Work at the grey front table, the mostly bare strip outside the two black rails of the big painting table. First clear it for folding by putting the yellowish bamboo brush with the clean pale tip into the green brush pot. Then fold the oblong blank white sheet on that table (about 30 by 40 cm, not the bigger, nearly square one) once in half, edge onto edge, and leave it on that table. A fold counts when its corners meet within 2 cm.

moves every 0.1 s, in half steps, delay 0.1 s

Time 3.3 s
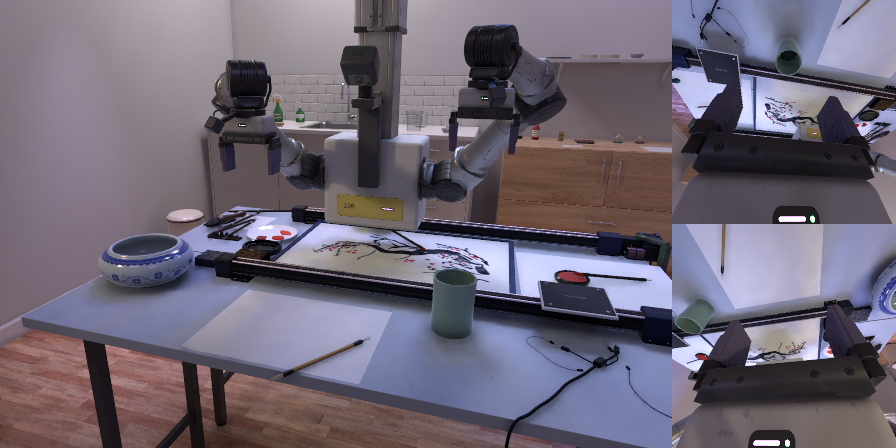C518 R457550495500600500405500532094e436519572 L569536473500600500405500531094e617515534

hold
R500496500 L500496500
R500484500e500484500 L500484500e500484500
R500470500e500468500 L500470500e500468500
R500456500e500458500 L500456500e500458500
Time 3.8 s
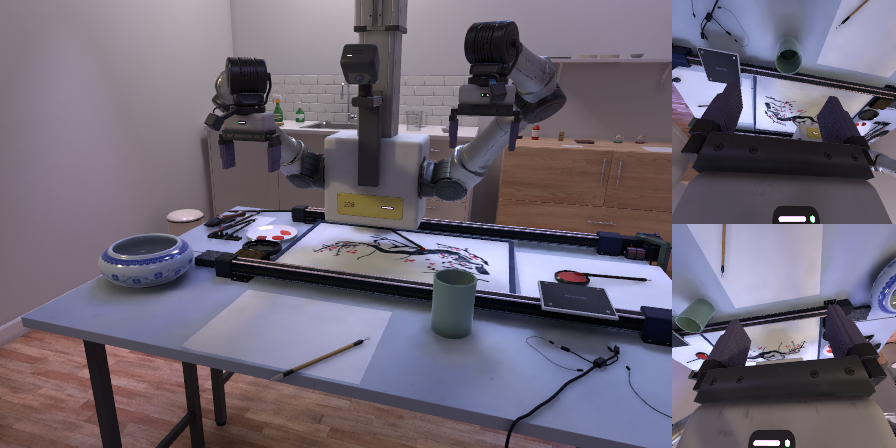C518 R457548495500600500405500532094e436518572 L569534473500600500405500531094e617514534

R500448500e503458499 L501448498e496456500
R500448500e503456499 L500448500e496456500
R500456500e503456499 L500456500e498458499
R500460500e500458500 L500462500e500460500
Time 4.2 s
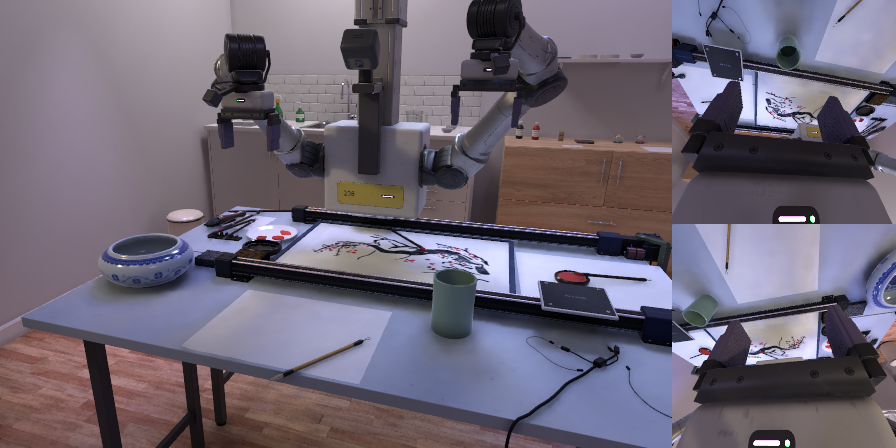C518 R457537495500600500405500532094e436509572 L569523473500600500405500531094e616504534

R500460500e500460500 L500462500e500460500
R500462500e500460500 L500460500e500460500
R500462500e500460500 L500460500e500460500
R500460500e498460499 L500462500e500460500
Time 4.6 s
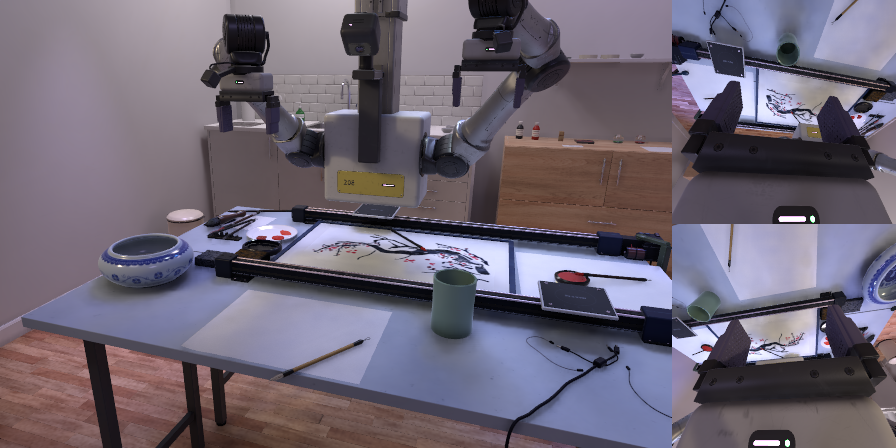C518 R457529495500600500405500532094e437500572 L569515473500600500405500531094e617496534

R500460500e498460499 L500462500e501460498
R500464500e497460501 L500464500e503460499
R500476500e496464500 L500474500e505464498
R500490500
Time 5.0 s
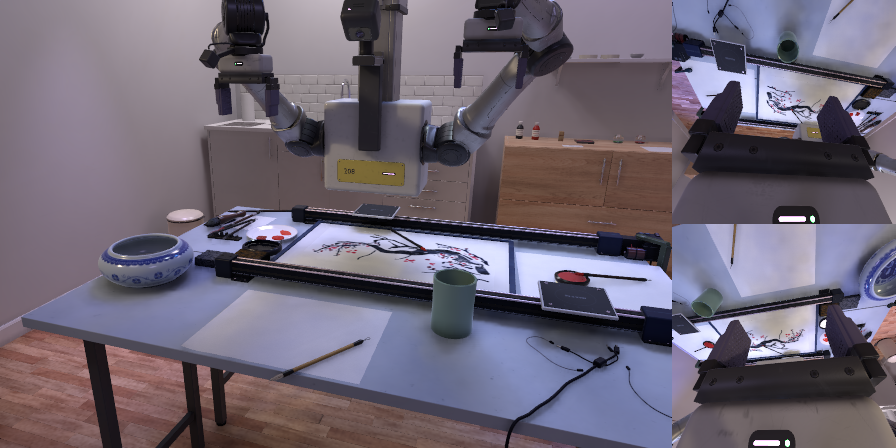C518 R457521495500600500405500532094e436492572 L569507473500600500405500531094e617487534

hold
hold
hold
hold
